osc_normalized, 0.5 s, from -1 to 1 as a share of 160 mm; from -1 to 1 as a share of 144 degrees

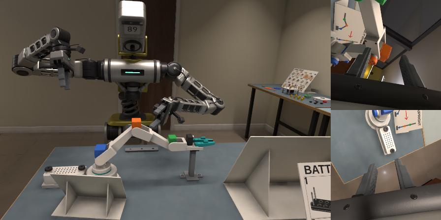R 355 -265 342, 43 13 -89, 90 -9 42, 35. L 438 87 225, 88 -48 -6, 19 24 95, 55. Base. Camera 1268 3 513, -95 14 -28, 14 99 4

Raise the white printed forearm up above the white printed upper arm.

[0.000, 0.000, 0.000, 0.000, 0.000, 0.000, 0.36, 0.059, 0.015, -0.304, -0.081, 0.000, 0.173, -0.01, 0.000, 0.000, 0.000]
